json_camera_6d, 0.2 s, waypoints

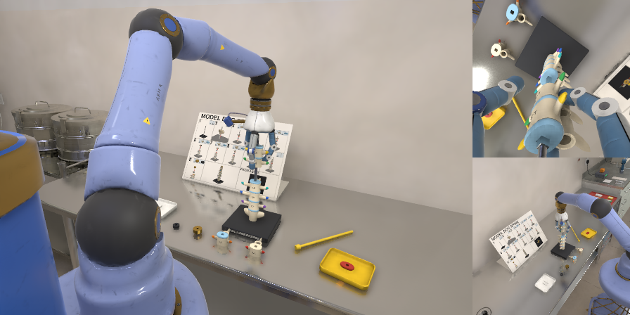R 62 6 853, -4 94 33, 36 -30 89, 36, tips 0 -43 149, 13 10 148, -16 9 148. Base. Camera 525, 4 -94 -35
{"arm": {"position": [0.062, 0.006, 0.853], "rotation": [-0.934, -0.151, 0.324, 0.356, -0.297, 0.886], "gripper": 0.036, "thumb": [0.000, -0.043, 0.149], "index": [0.013, 0.010, 0.148], "middle": [-0.016, 0.009, 0.148]}, "base": [0.000, 0.000, 0.000]}

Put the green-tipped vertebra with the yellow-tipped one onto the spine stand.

{"arm": {"position": [0.061, 0.007, 0.853], "rotation": [-0.934, -0.150, 0.325, 0.358, -0.366, 0.859], "gripper": 0.021, "thumb": [0.000, -0.043, 0.149], "index": [0.008, 0.008, 0.145], "middle": [-0.010, 0.005, 0.145]}, "base": [0.000, 0.000, 0.000]}
